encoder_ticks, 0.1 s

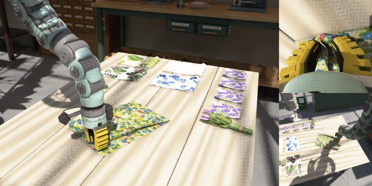R joints 62 -4 -9 19 -19 -21 -71, 384 -121 18, 3 -4 -100, -24 97 -4, 22. Torso joints 826. Camera 233 -797 513, 35 83 -44, 92 -39 2
2758,2007,1948,2261,1829,1813,1235,22,826

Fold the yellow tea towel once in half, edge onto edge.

2755,2003,1946,2263,1827,1813,1236,16,826
